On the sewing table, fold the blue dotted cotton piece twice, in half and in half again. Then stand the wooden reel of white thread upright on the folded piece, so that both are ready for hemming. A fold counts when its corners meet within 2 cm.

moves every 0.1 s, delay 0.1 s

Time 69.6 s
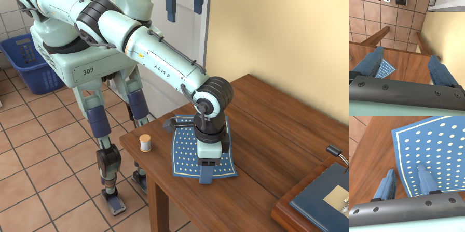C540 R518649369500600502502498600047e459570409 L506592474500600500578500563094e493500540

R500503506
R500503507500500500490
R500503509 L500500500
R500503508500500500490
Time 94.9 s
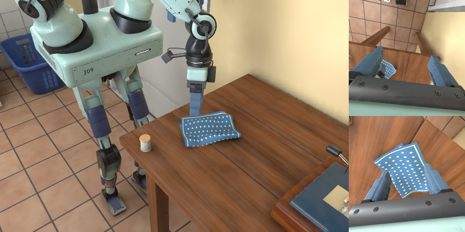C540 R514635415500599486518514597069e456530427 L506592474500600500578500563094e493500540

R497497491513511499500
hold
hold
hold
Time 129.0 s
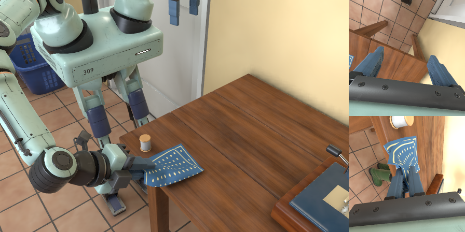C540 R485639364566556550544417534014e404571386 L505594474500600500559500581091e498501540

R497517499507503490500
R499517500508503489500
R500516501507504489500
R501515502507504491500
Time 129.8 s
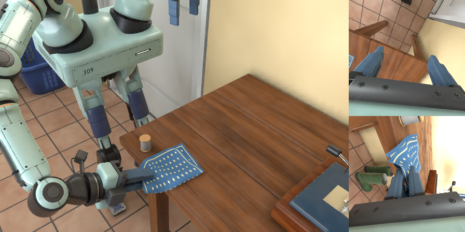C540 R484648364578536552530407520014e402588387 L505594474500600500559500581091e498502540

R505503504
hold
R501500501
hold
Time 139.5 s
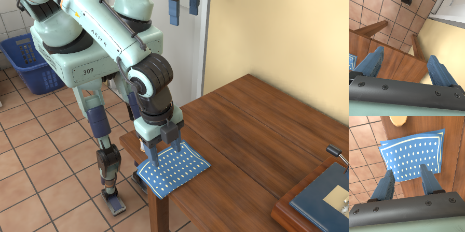C540 R491634370510599508577487562056e433537402 L505594474500600500559500581091e498502540

hold
hold
hold
hold
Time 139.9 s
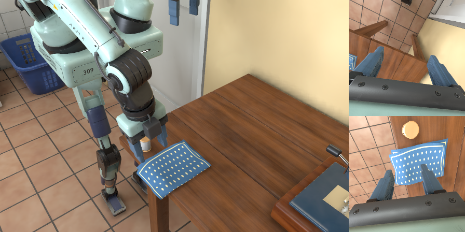C540 R486633372512599510577484562056e427533402 L505594474500600500559500581091e498502540

hold
R500500500
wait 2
R514503515498501502495
R528505529496501504491
R540508541495501506500
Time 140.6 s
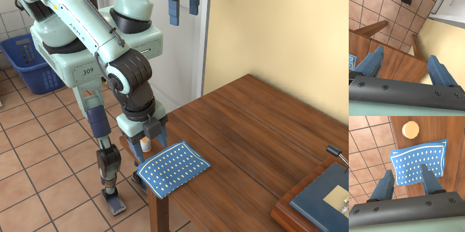C540 R486633372512599510577485562055e428533403 L505594474500600500559500581091e498502540

R540510541494501507496
R535512536494502508500
R529512530494502508495
R521513522494502508500
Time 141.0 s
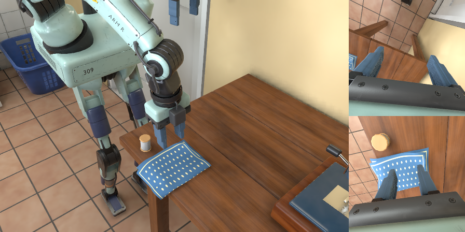C540 R498636385505600504579494561043e441533410 L505594474500600500559500581091e498502540

R515514515495501507500
R508517509496501505500
R504519504
R501519501
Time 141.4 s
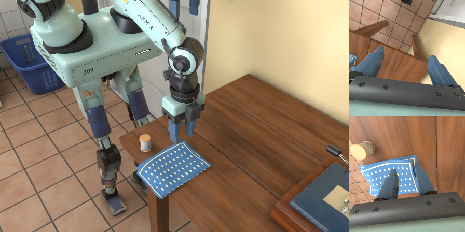C540 R504640391497600498580504560038e451536415 L505594474500600500559500581091e498502540

R500518500
R500515500
R500513500
R500510500
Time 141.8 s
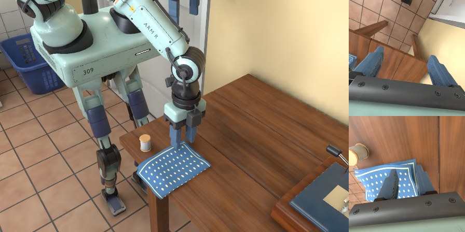C540 R504646391496600497580505560038e453540415 L505594474500600500559500581091e498502540

R500508500
hold
R500503500500500500495
R501501500500500501500
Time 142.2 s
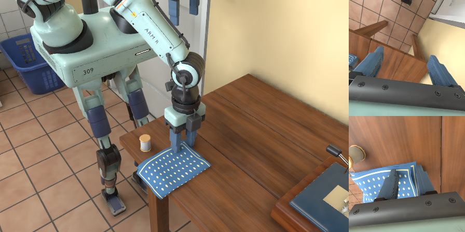C540 R504649391496600497580505560038e454541415 L505594474500600500559500581091e498502540

R501501501499500501495
R502501502
R502501502499500501496
R503501502
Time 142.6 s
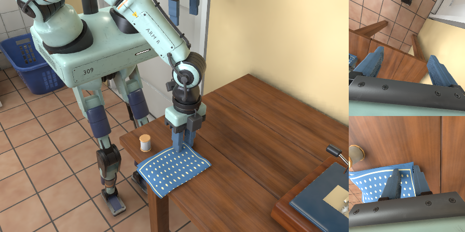C540 R504649391496600496580506560028e455541415 L505594474500600500559500581091e498502540

R503501502499500502496
R503501502499500502500
R503501502499500502500
hold
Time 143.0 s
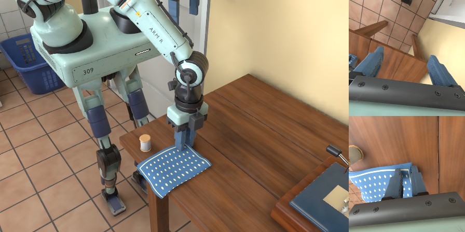C540 R505649392494600495580508560020e456542416 L505594474500600500559500581091e498502540

R501500501
R500495501
R500489501500500500503
R500484501500500500503e493490499
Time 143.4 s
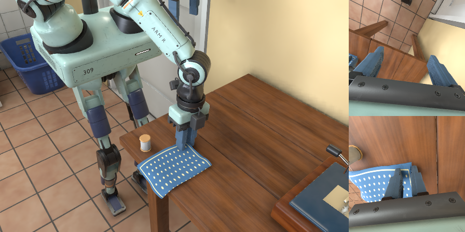C540 R506649392493600495580509560020e457542417 L505594474500600500559500581091e498502540

R500482500501499499507
R497482496502499497500
R493483492504499494508
R485483485506499493500
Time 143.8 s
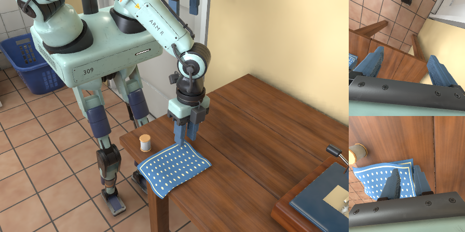C540 R506644392494600495579508560030e454539416 L505594474500600500559500581091e498502540

R478483478507499492509
R471483470507498491500
R465484464507499491508
R458484458506498491500
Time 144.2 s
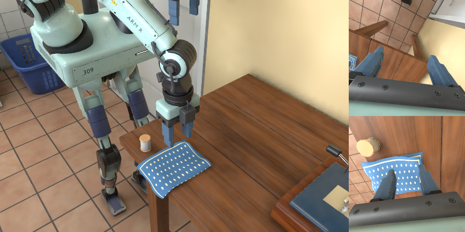C540 R500638386502600502579497561047e444535410 L505594474500600500559500581091e498502540

R456486457506499492500
R466489467504499494500
R480494481
hold
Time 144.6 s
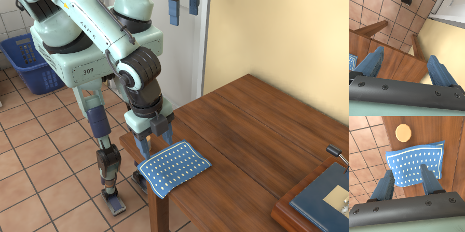C540 R488634375511599508577487562055e429533403 L505594474500600500559500581091e498502540

hold
hold
hold
R497504493505500494500
